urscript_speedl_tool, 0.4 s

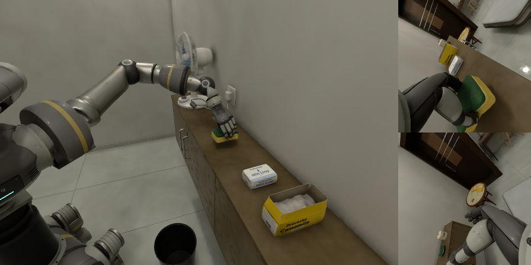R -416 154 -152, 94 2 34, 30 43 -85, 81, tips 13 -10 103, 18 89 104, 3 90 105, -11 90 102, -24 88 86. L 90 401 674, 30 95 10, -30 0 95, 48, tips 13 -8 105, 17 -69 105, 3 -68 105, -11 -64 102, -23 -64 92. Camera 457, -2 51 86, 100 3 0

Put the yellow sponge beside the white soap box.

speedl(in_tool([0.000, 0.000, 0.000, 0.00, 0.00, 0.00]), a=5) # right
rq_move(0) # right
set_thumb([0.000, 0.000, 0.000]) # right
set_index([0.000, 0.000, 0.000]) # right
set_middle([0.000, 0.000, 0.000]) # right
set_ring([0.000, 0.000, 0.000]) # right
set_little([0.000, 0.000, 0.000]) # right
speedl(in_tool([-0.020, -0.156, 0.061, 0.00, 0.00, 0.00]), a=5) # left
rq_move(150) # left
set_thumb([0.000, 0.000, 0.000]) # left
set_index([0.000, 0.000, 0.000]) # left
set_middle([0.000, 0.000, 0.000]) # left
set_ring([0.000, 0.000, 0.000]) # left
set_little([0.000, 0.000, 0.000]) # left
